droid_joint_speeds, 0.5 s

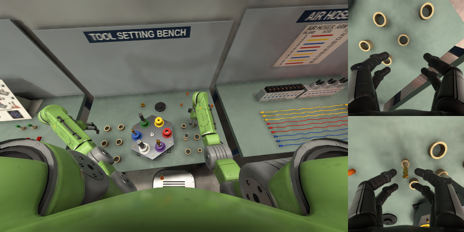R joints -7 -9 51 54 140 119 -18, 500 -145 93, -1 0 -100, -97 26 1, 36, tips 18 -26 146, 18 26 147, -18 26 147, -18 -26 147. L joints 51 -9 64 48 47 -129 -49, 360 535 161, 0 0 -100, -71 71 0, 71, tips 18 43 146, 18 -43 147, -18 -43 147, -18 43 147. Torso joints 827. Base. Head 0 60. Camera 100 2 856, 50 0 -87, 0 -100 0

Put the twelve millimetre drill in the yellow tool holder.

[0.00, 0.02, -0.05, -0.01, 0.03, -0.06, 0.03, 0.71, 0.000, 0.000, 0.000, 0.000, 0.000, 0.000, 0.000, 0.000, 0.000, 0.000, 0.000, 0.000, 0.00, 0.00, 0.00, 0.00, 0.00, 0.00, 0.00, 0.44, 0.000, 0.000, 0.000, 0.000, 0.000, 0.000, 0.000, 0.000, 0.000, 0.000, 0.000, 0.000, 0.000, 0.000, 0.000, 0.000, 0.00, 0.00]
